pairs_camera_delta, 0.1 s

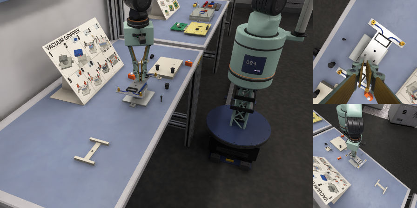R -74 -131 1152, 0 80 60, -99 6 -9, 7. Base. Camera 682, 0 -81 -59

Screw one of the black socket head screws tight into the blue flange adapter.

position x=-1 y=+1 z=+0 rotation rx=-0.6 ry=+16.2 rz=+12.2 grip=-7 | base forward=+0 left=+0 turn_left=+0.0
